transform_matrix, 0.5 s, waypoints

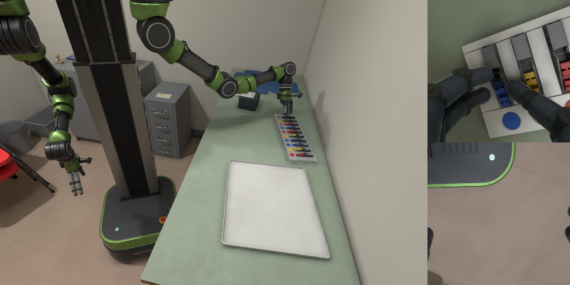R 116 -214 652, 15 3 -99, 98 9 15, 126, tips 0 -75 146, 12 74 147, -12 74 147. L 45 891 870, 2 38 -93, 75 -62 -24, 13, tips 0 16 145, 12 -14 146, -12 -15 146. Base. Camera 960 204 1476, -76 22 -62, 25 97 3
right matrix: -0.092 0.985 0.148 0.116 0.996 0.088 0.033 -0.214 0.019 0.150 -0.988 0.652; gripper: 0.126; thumb: 0.000 -0.075 0.146; index: 0.012 0.074 0.147; middle: -0.012 0.074 0.147
left matrix: 0.665 0.747 0.015 0.045 0.688 -0.620 0.377 0.891 0.291 -0.240 -0.926 0.870; gripper: 0.013; thumb: 0.000 0.016 0.145; index: 0.012 -0.014 0.146; middle: -0.012 -0.015 0.146
base: 0.000 0.000 0.000

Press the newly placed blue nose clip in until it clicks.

right matrix: -0.092 0.984 0.154 0.116 0.996 0.087 0.036 -0.213 0.022 0.157 -0.987 0.653
left matrix: 0.310 0.948 0.068 0.041 0.913 -0.317 0.258 0.878 0.266 -0.018 -0.964 0.874; gripper: 0.014; middle: -0.012 -0.016 0.146
